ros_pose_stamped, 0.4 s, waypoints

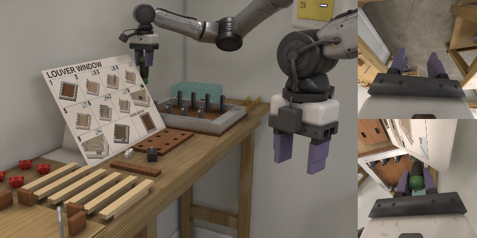R 501 -497 231, 2 2 -100, 82 -57 1, 29. L 266 400 200, 0 1 -100, -57 82 0, 52. Base. Camera 527 1003 453, -10 -95 -28, -99 10 0
right_pose: {position: {x: 0.5008, y: -0.4971, z: 0.2306}, orientation: {x: -0.887, y: -0.461, z: -0.012, w: 0.003}}
right_gripper: {position: 0.0286}
left_pose: {position: {x: 0.2658, y: 0.4002, z: 0.2000}, orientation: {x: -0.302, y: 0.953, z: 0.003, w: 0.002}}
left_gripper: {position: 0.0517}
base: {forward: 0.0000, left: 0.0000, turn_left: 0.000}

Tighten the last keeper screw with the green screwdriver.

right_pose: {position: {x: 0.5020, y: -0.4966, z: 0.2327}, orientation: {x: -0.881, y: -0.473, z: -0.016, w: 0.001}}
right_gripper: {position: 0.0195}
left_pose: {position: {x: 0.2658, y: 0.4006, z: 0.2003}, orientation: {x: -0.302, y: 0.953, z: 0.003, w: 0.002}}
base: {forward: 0.0001, left: 0.0002, turn_left: 0.000}
